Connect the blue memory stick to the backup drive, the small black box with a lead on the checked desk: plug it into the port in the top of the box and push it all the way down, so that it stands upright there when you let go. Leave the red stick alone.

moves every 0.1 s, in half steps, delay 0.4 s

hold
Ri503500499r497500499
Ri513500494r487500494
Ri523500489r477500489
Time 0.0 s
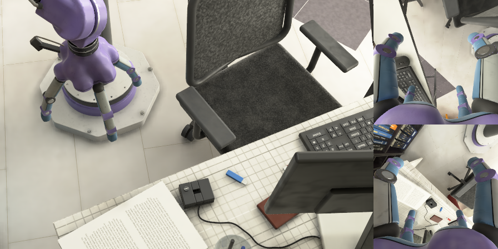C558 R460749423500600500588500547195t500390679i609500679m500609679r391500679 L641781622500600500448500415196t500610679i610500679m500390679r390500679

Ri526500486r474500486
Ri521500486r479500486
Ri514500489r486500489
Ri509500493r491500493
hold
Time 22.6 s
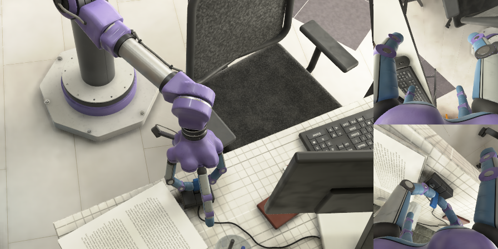C558 R523806396509594467597500526010t500485663i632500669m499516663r383500675 L641781622500600500448500415196t500610679i610500679m500390679r390500679

hold
R500502500506500501500t500502499i513500490r472500483
R502502498515500505500t500504498i508500494m501493496r478500487
R502500498517500505500t500505496i498500501m501491494r493500496
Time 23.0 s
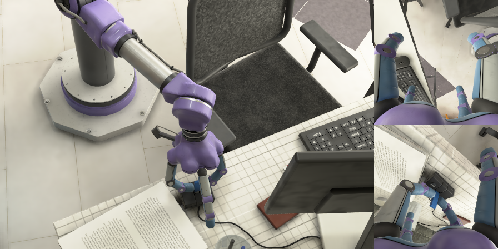C558 R523806395509594467597500526011t500485663i632500669m499516663r383500675 L641781622500600500448500415196t500610679i610500679m500390679r390500679

R502500500i492500506r508500505
R498504502i492500506m500493495
R500506500t500504497i492500505r508500505
Ri492500505r508500505
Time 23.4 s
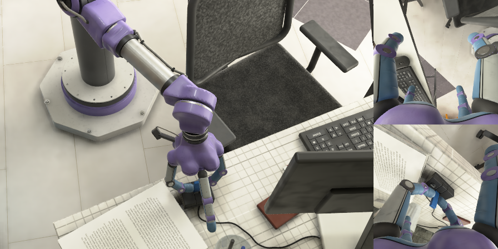C558 R523806394507596474597500526011t500485663i640500663m500516663r362500664 L641781622500600500448500415196t500610679i610500679m500390679r390500679

R500504500i492500505r508500505
R500506500i492500504r509500504
R500506500t500505497i495500503m500493495r507500503
R500506500t500506497i497500502m500491495r505500502
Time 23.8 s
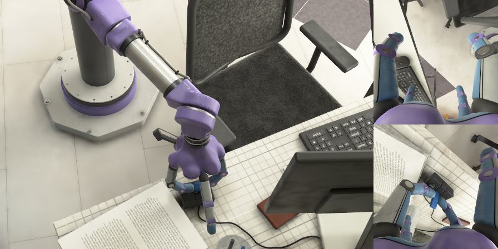C558 R523807395506597476597500526011t500485662i629500671m500516663r372500671 L641781622500600500448500415196t500610679i610500679m500390679r390500679

R500508500t500507496i497500501m500490494
R500508502t500508495i499500500m500488493
R500508502m500487491r501500501
Rt500509494i497500501m500486491
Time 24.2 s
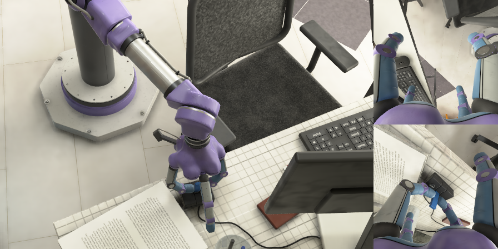C558 R523807394506597476597500526010t500485662i621500675m500515662r382500676 L641781622500600500448500415196t500610679i610500679m500390679r390500679

hold
R500500500
hold
R500502500
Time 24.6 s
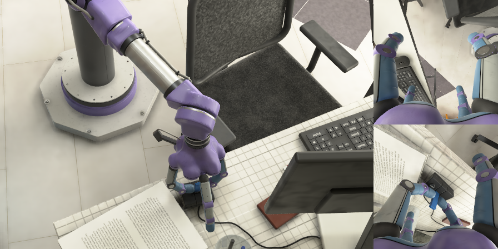C558 R523807394506597476597500526010t500486662i619500676m499515662r384500677 L641781622500600500448500415196t500610679i610500679m500390679r390500679

hold
hold
hold
hold
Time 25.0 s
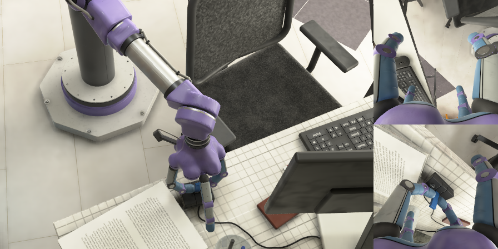C558 R523807394506597476597500526010t500486662i616500677m499515662r384500677 L641781622500600500448500415196t500610679i610500679m500390679r390500679

R500502500494500499500
R502500500489500496500
R500500502489500496500
R500500500t500507495m500489492r501500500
Rt500504498i499500501m500493496
R500504498i499500500
